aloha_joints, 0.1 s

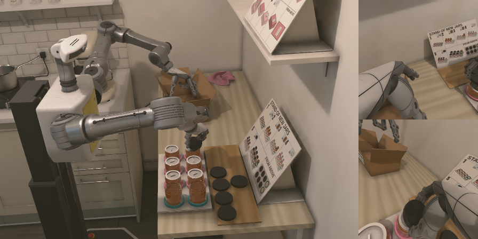R joints 103 36 -107 98 -99 22 -121, 544 99 112, -18 21 -96, 76 64 0, 66, tips 12 11 134, 27 92 135, 7 93 135, -11 47 60. L joints 93 110 -100 121 -88 36 -134, 500 361 228, 4 -34 -94, -99 -13 0, 104, tips 9 10 133, 25 -111 135, 7 -113 135, -11 -44 71. Torso joints 717. Base. Camera 539 -1391 1101, -3 86 -50, 100 1 -5
[1.629, 1.920, -1.739, 2.116, -1.537, 0.626, -2.339, 1.00, 0.009, 0.010, 0.133, 0.025, -0.111, 0.135, 0.007, -0.113, 0.135, -0.011, -0.044, 0.071, 1.799, 0.627, -1.868, 1.709, -1.733, 0.382, -2.104, 0.63, 0.012, 0.011, 0.134, 0.027, 0.092, 0.135, 0.007, 0.093, 0.135, -0.011, 0.047, 0.060, 0.717, 0.000, 0.000, 0.000]

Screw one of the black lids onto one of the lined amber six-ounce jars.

[1.629, 1.920, -1.739, 2.115, -1.536, 0.626, -2.339, 1.00, 0.009, 0.011, 0.133, 0.025, -0.112, 0.135, 0.007, -0.113, 0.135, -0.011, -0.044, 0.071, 1.799, 0.626, -1.867, 1.711, -1.742, 0.383, -2.094, 0.49, 0.015, 0.049, 0.126, 0.024, 0.072, 0.133, 0.007, 0.073, 0.131, -0.011, 0.046, 0.061, 0.717, 0.000, 0.000, 0.000]
